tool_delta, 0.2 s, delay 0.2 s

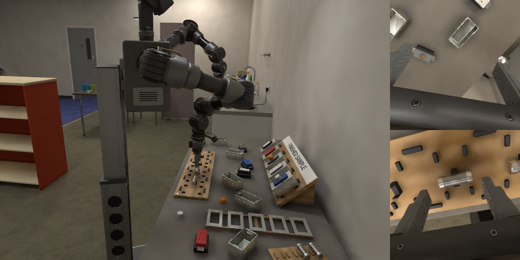R 27 535 1221, 0 100 0, -13 0 -99, 70. L 151 301 1666, 0 100 0, -21 0 98, 110. Base. Camera 619, 1 29 96, 100 -2 0

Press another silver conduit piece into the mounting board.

R499500500500500500500 L500500500 B500500526
